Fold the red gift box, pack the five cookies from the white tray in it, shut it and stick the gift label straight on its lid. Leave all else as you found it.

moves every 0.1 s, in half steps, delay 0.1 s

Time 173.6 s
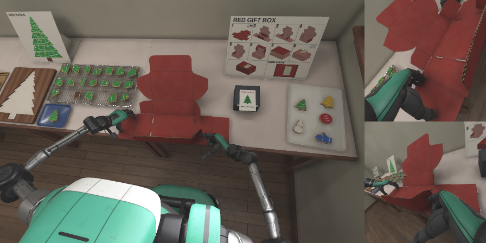C567 R495724313414548486489509599071t515488623i514603624m506543574r490540566l479539560e555697215 L397735347501600501439501421079t515500625i521405625m504405626r488405622l473406607e325664270

R466492512500490502500i501505498
R465494506500490500500
R465496500500488500500i501502500 Lt499486500
R471498497498490500500 Lm501506501
R477500498498494500500i501499500 Lt500487500
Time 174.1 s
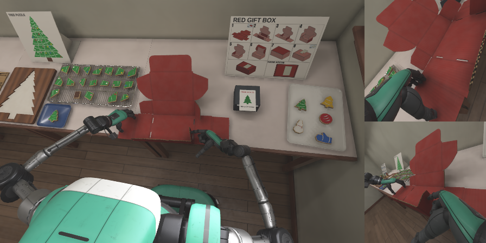C567 R486722314415548477479508597074t515488623i515609622m506543574r490540566l479539560e554699220 L397735348501600501439501421079t515500625i521405625m504405626r488405622l473406607e325664270

R484502501500496500500i501499501 Lt500487501
Lm500506501
Lt500487501
Ri501500500
hold
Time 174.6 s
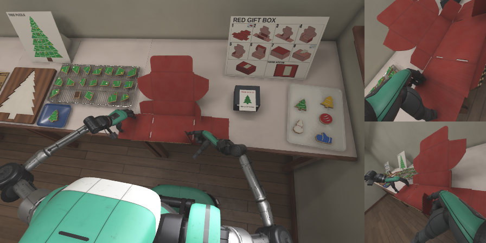C567 R484722313416548476476508597073t515488623i515607623m506543574r490540566l479539560e554700221 L397735348500600501439501421079t515500624i521405625m504405625r488405622l473406607e325664270

Ri501499500
Lt500488501
R496500503i501499500 Lm501506502
hold
Ri500498501
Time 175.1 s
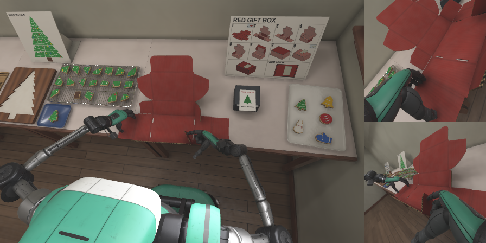C567 R484722313415548476477508597072t515488623i516606623m506543574r490540566l479539560e554700220 L397735348500600501439501421080t515500624i521405625m504405625r488405622l473406607e325664270

Ri500497501
Ri500495502 Lt501488501
Ri500494502 Lm500506502
Ri500494502 Lt501489501
Ri500494501
